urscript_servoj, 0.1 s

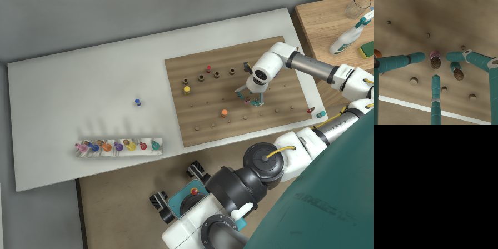R joints 75 107 -97 119 -98 68 -40, 260 -481 61, 0 0 -100, -60 -80 0, 40, tips 0 -27 199, 23 13 200, -23 14 199. Torso joints 385. Base. Camera 91 1 1212, 20 -16 -97, -62 -79 0
servoj([1.3072, 1.8657, -1.6927, 2.0692, -1.7029, 1.1868, -0.7035])
rq_move(196)
set_thumb([0.000, -0.027, 0.199])
set_index([0.023, 0.013, 0.200])
set_middle([-0.023, 0.014, 0.199])
set_torso([0.385])
set_base([0.000, 0.000, 0.0000])

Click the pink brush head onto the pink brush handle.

servoj([1.2901, 1.8482, -1.7195, 2.0536, -1.7209, 1.1451, -0.6947])
set_base([0.000, 0.000, 0.0002])
